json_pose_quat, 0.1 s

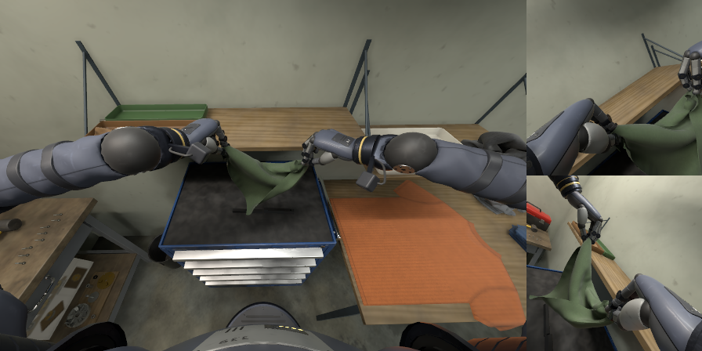R 479 -119 1308, 30 33 -89, 60 66 45, 0, tips 13 42 124, 22 47 125, 3 51 126, -13 47 121, -27 49 109. L 487 101 1341, 34 -31 -89, -88 24 -42, 0, tips 12 -42 125, 20 -50 126, 5 -51 126, -13 -47 122, -27 -49 109. Base. Head 0 49. Camera 128 0 1645, 66 0 -75, 0 -100 0
{"right": {"position": [0.479, -0.119, 1.308], "rotation": [0.085, 0.351, 0.907, 0.215], "gripper": 0.000, "thumb": [0.013, 0.042, 0.124], "index": [0.022, 0.047, 0.125], "middle": [0.003, 0.051, 0.126], "ring": [-0.013, 0.047, 0.121], "little": [-0.027, 0.049, 0.109]}, "left": {"position": [0.487, 0.101, 1.341], "rotation": [0.046, -0.573, 0.785, -0.232], "gripper": 0.000, "thumb": [0.012, -0.042, 0.125], "index": [0.020, -0.050, 0.126], "middle": [0.005, -0.051, 0.126], "ring": [-0.013, -0.047, 0.122], "little": [-0.027, -0.049, 0.109]}, "base": [0.000, 0.000, 0.000], "head": [0.001, 0.849]}

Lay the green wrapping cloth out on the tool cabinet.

{"right": {"position": [0.482, -0.117, 1.283], "rotation": [0.098, 0.373, 0.894, 0.229], "thumb": [0.016, 0.054, 0.121], "index": [0.021, 0.041, 0.122], "middle": [0.005, 0.045, 0.124]}, "left": {"position": [0.488, 0.101, 1.375], "rotation": [0.074, -0.569, 0.794, -0.200], "thumb": [0.018, -0.068, 0.114], "index": [0.019, -0.035, 0.119], "middle": [0.004, -0.044, 0.123]}, "head": [0.001, 0.848]}
